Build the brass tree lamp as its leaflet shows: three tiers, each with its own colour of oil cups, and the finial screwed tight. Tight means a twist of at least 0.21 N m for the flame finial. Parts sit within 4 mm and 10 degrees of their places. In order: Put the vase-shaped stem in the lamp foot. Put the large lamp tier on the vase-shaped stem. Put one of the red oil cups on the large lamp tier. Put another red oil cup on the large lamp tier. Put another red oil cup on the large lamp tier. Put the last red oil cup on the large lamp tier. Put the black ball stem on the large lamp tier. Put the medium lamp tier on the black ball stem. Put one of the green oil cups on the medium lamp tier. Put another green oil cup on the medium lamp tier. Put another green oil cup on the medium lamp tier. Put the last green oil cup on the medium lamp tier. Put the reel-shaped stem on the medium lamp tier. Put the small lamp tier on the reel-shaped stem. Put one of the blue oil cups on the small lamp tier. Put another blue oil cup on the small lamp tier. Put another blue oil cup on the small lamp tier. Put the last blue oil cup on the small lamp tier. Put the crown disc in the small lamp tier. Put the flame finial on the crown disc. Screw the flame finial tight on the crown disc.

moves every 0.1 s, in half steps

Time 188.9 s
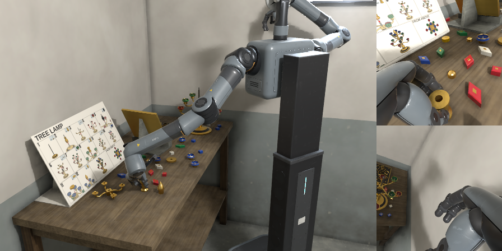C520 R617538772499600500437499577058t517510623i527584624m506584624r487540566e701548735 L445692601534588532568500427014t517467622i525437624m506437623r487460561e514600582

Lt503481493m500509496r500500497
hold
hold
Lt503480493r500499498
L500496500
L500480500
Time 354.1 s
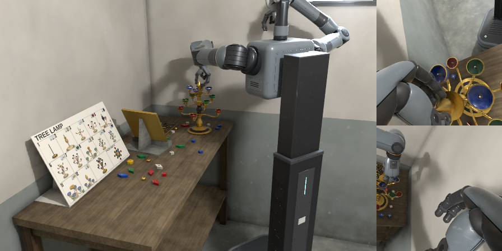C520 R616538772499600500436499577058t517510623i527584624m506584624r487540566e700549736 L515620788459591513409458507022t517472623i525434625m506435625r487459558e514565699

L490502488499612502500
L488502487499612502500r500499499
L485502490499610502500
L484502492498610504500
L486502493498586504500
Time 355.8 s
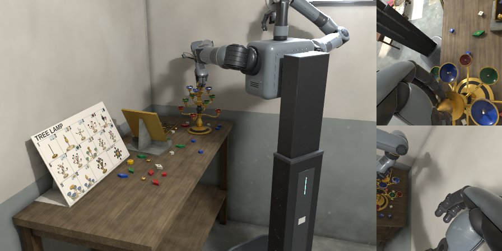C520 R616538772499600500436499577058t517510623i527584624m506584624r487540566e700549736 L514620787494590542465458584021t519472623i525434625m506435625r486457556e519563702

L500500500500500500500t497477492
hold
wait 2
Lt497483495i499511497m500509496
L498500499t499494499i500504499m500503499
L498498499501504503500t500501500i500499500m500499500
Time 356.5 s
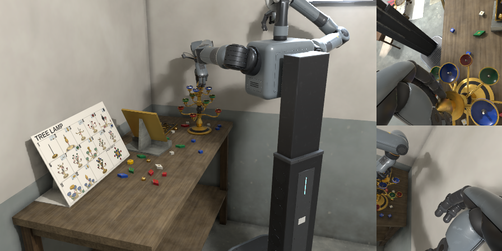C520 R616538772499600500436499577058t517510623i527584624m506584624r487540566e700549736 L514619787494591542464459584022t518473623i525434625m506435625r486457556e519563702

Lt500501500m500498500
Lt500501500i500498500m500498500
Lt500502500i500498500m500497500
Lt500506500i501494500m500493500r500501502
Lt499508500i501493500m500491500r500501505
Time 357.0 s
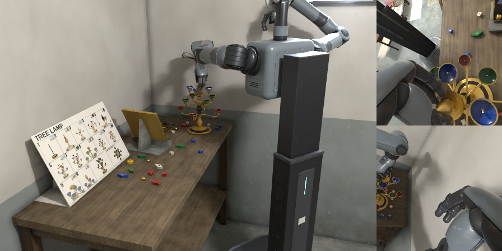C520 R616538772499600500436499577058t517510623i527584624m506584624r487540566e700549736 L514619787493590542466458584033t518478623i526428625m506429625r487458557e519563702

Lt499505500r500501506
Lm500497500r500501505
Lt499501500r500501505
Lr500501504
Lr500501503
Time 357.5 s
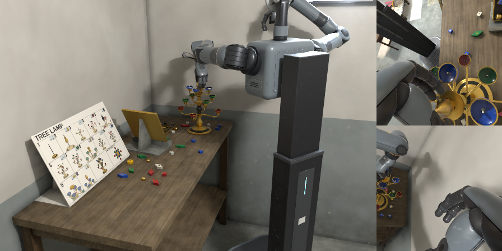C520 R616538772499600500436499577058t517510623i527584624m506584624r487540566e700549736 L514619787493590542466458584041t517482623i526424625m506424625r487459565e519563702

hold
Lr500500501
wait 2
L500498500502462492500
L502498501502426483500
L502496501504414479500
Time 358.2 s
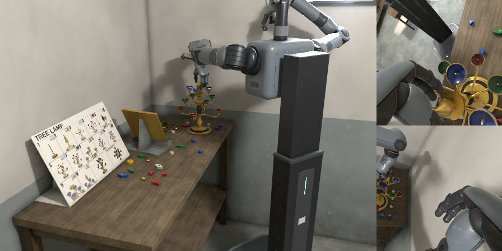C520 R616538772499600500436499577058t517510623i527584624m506584624r487540566e700549736 L514619787486591540436461566042t517482623i526424625m506424625r487460567e516564700

L502496501504412479500
L501496503504412479500e447516464
L501496503504412479500
L503496504504412479500
L503496504504412479500
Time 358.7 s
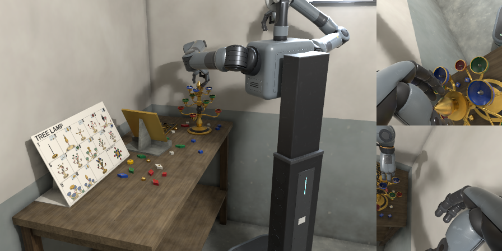C520 R616538772499600500436499577058t517510623i527584624m506584624r487540566e700549736 L514618788475594525403476494042t517482623i526424625m506424625r487460567e503569691

L500498504504414479500
L498500504504414479500e463516458
L498502504504412479500
L498502504504412479500
L498504504504414479500
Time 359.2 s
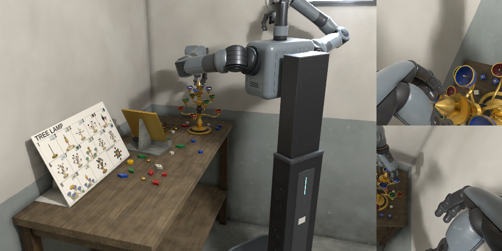C520 R616538772499600500436499577058t517510623i527584624m506584624r487540566e700549736 L514619788480598507437493423042t517482623i526424625m506424625r487460567e494574680

L498506504504414479500
L497508501504412479500
L497508501504412479500
L496508500504412479500
L496508500503418481500t500497500i500504499m500504499
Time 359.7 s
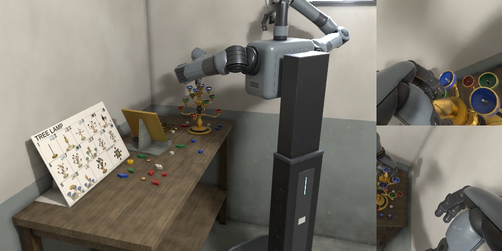C520 R616538772499600500436499577058t517510623i527584624m506584624r487540566e700549736 L513621788497600500513500401041t517482623i526424625m506424625r487460567e493581676

L497506501501448489500t500495500i499506499m500506499e510510507
Li500505500
Lt500496500i500504500m500505500
L500500500500500500500t500496500i500504500m500504500
Lt500501500i500504500m500504500
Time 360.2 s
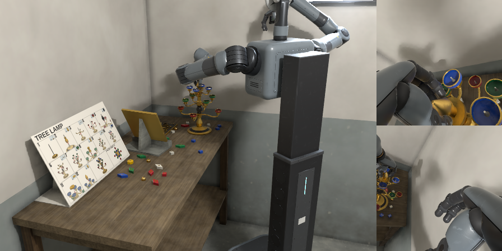C520 R616538772499600500436499577058t517510623i527584624m506584624r487540566e700549736 L513621788500600500528500404028t517477624i525432624m506433624r487460567e495583677

Li500504500m500504500
Li500504500m500504500
L500500500i500499500m500504500
Lm500504500
Lm500504500
Lt500493499i500503499m500502499
Lt501482496i499509498m500507497r500500497
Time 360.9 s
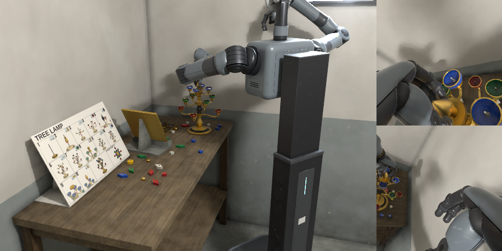C520 R616538772499600500436499577058t517510623i527584624m506584624r487540566e700549736 L513621789500600500528500404026t517478623i525433624m506438625r487460567e495583677

L501500498500502500500t502480495i499510498m500508496
L501500498500514500500t502477494i499511497m500510495r500500497
L501500498500528500500t503474492i499513496m500512494r500500497
L501500498500534500500t503473491i499515495m500513494r500500497
L503500499500534500500t502469489i499517494m500514493r500500497
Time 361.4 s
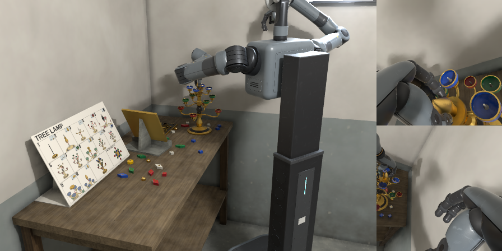C520 R616538772499600500436499577058t517510623i527584624m506584624r487540566e700549736 L513621788500600500511500401021t519474623i525434624m506439624r487460562e493582676

L503500499500534500500t501466486i498520493m500515492r500500497
L503498499500536500500t500463484i498522492m500517491
L504500500500536500500r500499498
L504500500500534500500r500499498
L504500497500534500500t499464484
